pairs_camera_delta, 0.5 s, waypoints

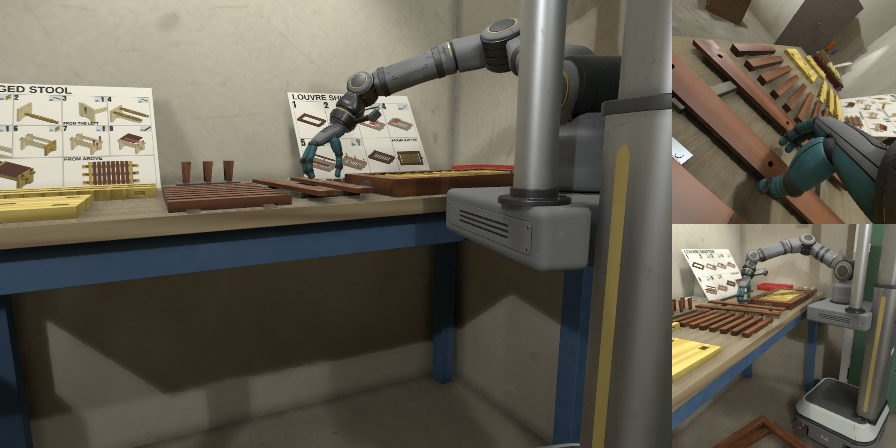R -26 -116 1004, 2 99 17, -92 8 -38, 50, tips 13 8 105, 18 71 105, 4 70 106. Base. Camera 893, -2 -99 -17

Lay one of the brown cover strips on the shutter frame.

position x=-2 y=+16 z=+4 rotation rx=+0.0 ry=-0.5 rz=-0.1 grip=+1 thumb thumb_x=+0 thumb_y=+0 thumb_z=+0 index index_x=+0 index_y=+0 index_z=+0 middle middle_x=+0 middle_y=+0 middle_z=+0
